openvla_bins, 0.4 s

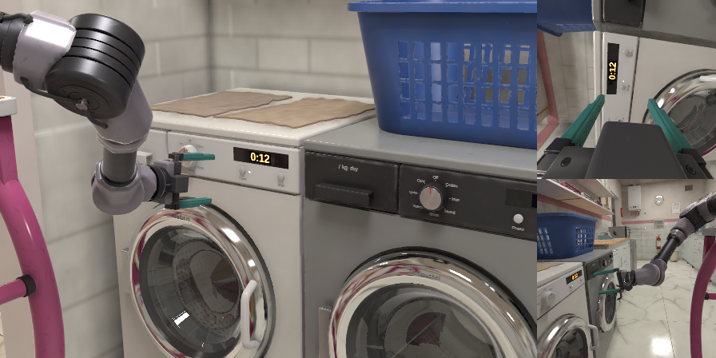R -127 0 1511, 59 -5 80, -8 99 12, 80. Camera 1160, -2 -97 -26

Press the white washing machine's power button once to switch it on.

done
